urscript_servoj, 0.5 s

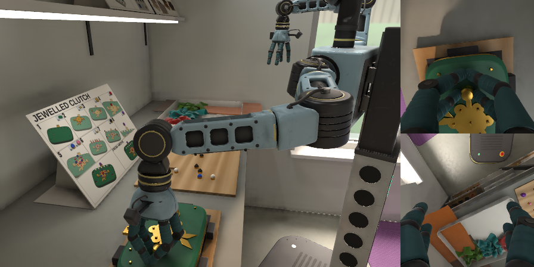R joints -1 140 24 115 -37 84 124, 365 -247 327, 0 0 -100, 0 100 0, 112, tips 19 -66 131, 19 66 131, -19 66 131, -19 -66 131. L joints 97 121 -101 82 -102 82 -17, 160 733 72, -7 16 -98, 93 36 -1, 0, tips 19 3 130, 19 -7 130, -19 -16 131, -19 16 131. Torso joints 631. Base. Camera -167 1001 476, 58 -73 -36, -78 -62 0
servoj([-0.0228, 2.4441, 0.4167, 2.0018, -0.6411, 1.4677, 2.1566]) # right
rq_move(0) # right
set_thumb([0.019, -0.066, 0.131]) # right
set_index([0.019, 0.066, 0.131]) # right
set_middle([-0.019, 0.066, 0.131]) # right
set_ring([-0.019, -0.066, 0.131]) # right
servoj([1.6844, 2.1074, -1.7584, 1.4245, -1.7842, 1.4263, -0.2882]) # left
rq_move(255) # left
set_thumb([0.019, 0.003, 0.130]) # left
set_index([0.019, -0.007, 0.130]) # left
set_middle([-0.019, -0.016, 0.131]) # left
set_ring([-0.019, 0.016, 0.131]) # left
set_torso([0.631])
set_base([0.000, 0.000, 0.0000])

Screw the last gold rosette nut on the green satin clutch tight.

servoj([-0.0203, 2.4444, 0.4185, 1.9951, -0.6382, 1.4755, 2.1537]) # right
servoj([1.6710, 2.1300, -1.7417, 1.4499, -1.7682, 1.3902, -0.5031]) # left
set_thumb([0.019, -0.011, 0.122]) # left
set_index([0.019, 0.016, 0.117]) # left
set_middle([-0.019, 0.009, 0.118]) # left
set_ring([-0.019, -0.009, 0.118]) # left
set_torso([0.628])
set_base([0.000, 0.000, 0.0003])
